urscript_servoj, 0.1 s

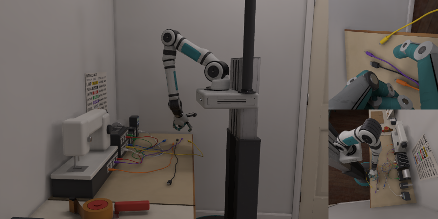R joints 30 50 139 76 -44 -131, 218 -288 127, -29 -60 -74, 79 29 -55, 43, tips 0 27 110, 36 -12 147, -16 -18 75, -22 31 146, -27 -7 146. Torso joints 814. Base. Camera 384 1657 561, -1 -99 -15, -100 1 0
servoj([0.5321, 0.8696, 2.4335, 1.3197, -0.7627, -2.2836])
rq_move(185)
set_thumb([0.000, 0.027, 0.110])
set_index([0.036, -0.012, 0.147])
set_middle([-0.016, -0.018, 0.075])
set_ring([-0.022, 0.031, 0.146])
set_little([-0.027, -0.007, 0.146])
set_torso([0.814])
set_base([0.000, 0.000, 0.0000])

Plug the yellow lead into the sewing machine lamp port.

servoj([0.5804, 0.8149, 2.4622, 1.2648, -0.7689, -2.3448])
rq_move(184)
set_thumb([0.000, 0.028, 0.107])
set_middle([-0.016, -0.018, 0.077])
set_ring([-0.022, 0.031, 0.147])
